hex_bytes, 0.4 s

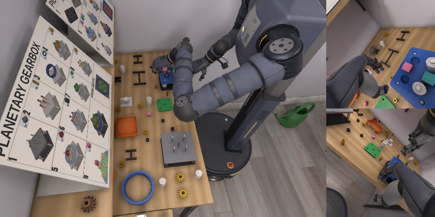R 204 838 763, 0 100 0, -97 0 -25, 40, tips 15 19 124, 24 74 125, 6 74 125, -10 40 66, -22 40 59. L 14 778 756, -1 100 0, 93 1 -36, 40, tips 15 -19 124, 24 -74 125, 6 -74 125, -10 -40 66, -21 -39 59. Base. Camera 1710, 2 83 56, 100 -3 0

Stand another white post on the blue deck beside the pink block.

80080080080080080095380080080080080080080080080080080080080080080038174CA067E2812A7F94A800800800800800800800800800800800800800800800800800800
